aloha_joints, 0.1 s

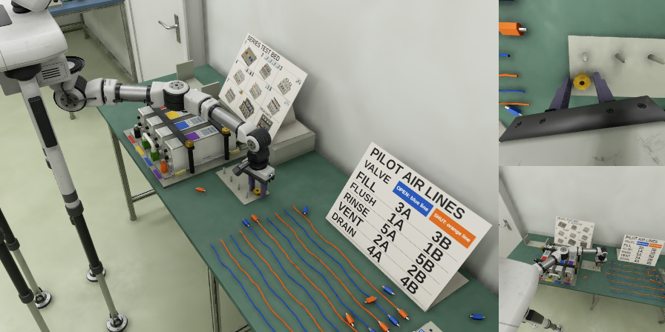R joints 23 87 94 52 90 84 89, 688 -509 20, 0 0 -100, -27 96 0, 41. Torso joints 670. Base. Camera 53 -1466 1082, 41 65 -64, 85 -53 1
[0.399, 1.512, 1.644, 0.901, 1.575, 1.473, 1.561, 0.37, 0.670, 0.000, 0.000, 0.000]

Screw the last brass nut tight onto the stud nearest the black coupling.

[0.399, 1.512, 1.644, 0.901, 1.575, 1.473, 1.561, 0.00, 0.670, 0.000, 0.000, 0.000]
